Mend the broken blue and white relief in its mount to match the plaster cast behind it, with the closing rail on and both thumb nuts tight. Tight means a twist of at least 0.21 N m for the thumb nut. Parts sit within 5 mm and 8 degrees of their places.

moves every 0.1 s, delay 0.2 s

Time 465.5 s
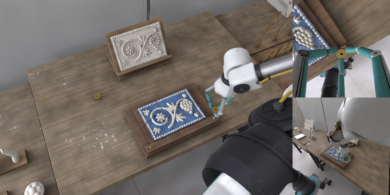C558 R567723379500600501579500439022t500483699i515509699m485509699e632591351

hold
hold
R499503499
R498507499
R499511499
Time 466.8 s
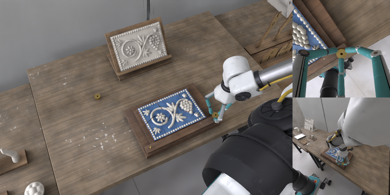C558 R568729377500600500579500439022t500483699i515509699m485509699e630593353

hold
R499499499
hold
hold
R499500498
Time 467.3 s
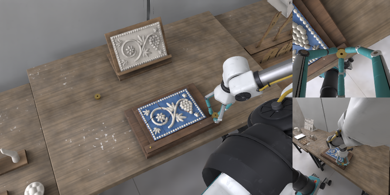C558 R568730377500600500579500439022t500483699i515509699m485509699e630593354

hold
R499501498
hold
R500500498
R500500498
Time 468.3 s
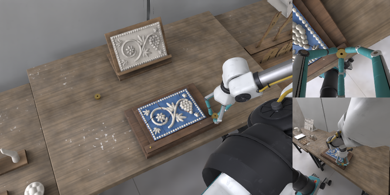C558 R568731377500600500579500439022t500483699i515509699m485509699e630594354

hold
R500499499500501500500
R500499499500511500500
R499499499500524500500
R499499499500541500500e502503498
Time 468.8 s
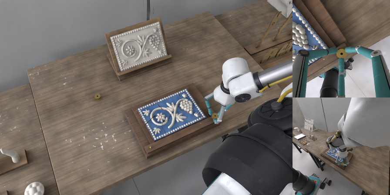C558 R568731377500600500579500439022t500483699i516509699m486509699e630594354

R499498499500555499500
R500498498500563499500i485492495m511494496
R500499498500566500500t501510497i483491494m513493495
R500499498500567500500t501512496i482490493m515492494
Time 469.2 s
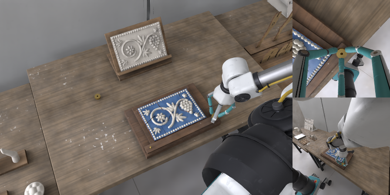C558 R567731377500600500548500413022t500483699i516509700m486509699e630595354

R499499498500568500500t501512496i481489493m516493494
R499499498500568500500t501512496e502504497
R499499498500567500500t501512496
R499499498500567500500t501512496i482490493
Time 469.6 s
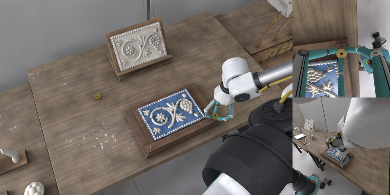C558 R567731377501600500471500404021t500483699i515509699m486508698e630595354

R499498498500567500500
R499498498500568500500
R499498498500568500500
R499499498500568500500t501512496i481489492
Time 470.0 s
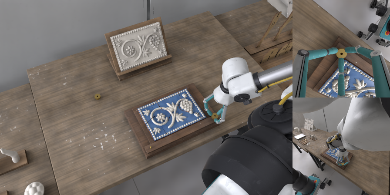C558 R567731377500600500411500454021t500483699i515509699m486508698e631596353

R499499497500567500500e502504498
R499500498500567500500
R499499498500567500500
R499499498500567500500
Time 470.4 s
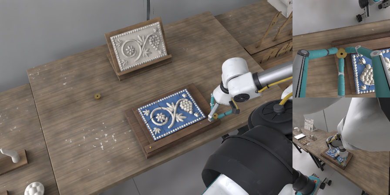C558 R567731377500600499405500533021t500483698i515509699m485508698e631596353

R498499498500568500500
R498499498500568501500t501511497i482489493e503503497
R498499498500568501500
R499499498500567500500t501511497i481488492
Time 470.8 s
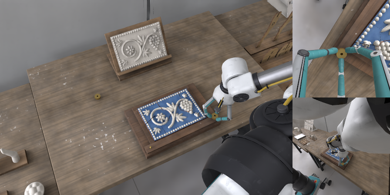C558 R567731377500600499458501591021t500483698i515509699m485509698e632597352

R499499498500567500500
R499499499500567500500t501511497i483489493
R499499499501566500500e503503496
R499499498500556500500
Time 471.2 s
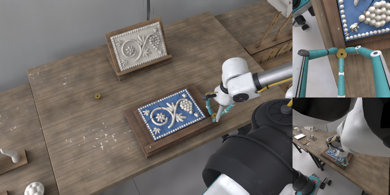C558 R567731377500600500536501593021t500484698i515509699m485509698e632598352

R499499498500544500500
R499498498500526500500
hold
Rt501508498i485490495m513494496
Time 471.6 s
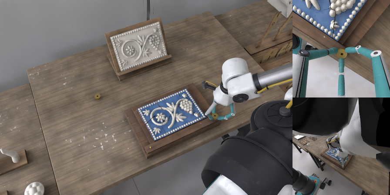C558 R567731377499600500587500548021t500484698i515510699m486509698e633599351

Rt501509497i483489493m515493494
R500499499500500500500t501510497i482488493m516493494
Rt501508498i485490494m512494496
Rt500503499i495497498m504498499
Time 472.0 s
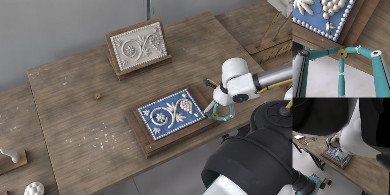C558 R567731377500600500592500539021t500484699i516510700m486509698e633599351

Rt500499500i500501500m499500500
Rt500499500i501501500m499501500
Rt500498500i501501500m498501500
Rt500498500i502501500m498501500
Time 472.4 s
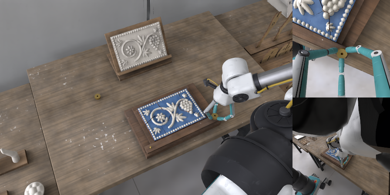C558 R567731377500600500592500539023t500483699i517510700m485510699e633599351

Rt500494500i505502500m495503500
Rm496502500
Rt500496501m497501501
Rt500498501
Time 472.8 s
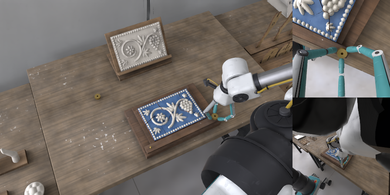C558 R567731377500600500592500539030t500480699i519512700m482511699e633599351

R499499498500499500500t500499500m499500500
R499499499500489500500m499500500
R499499499500477500500
R500499499500459500500
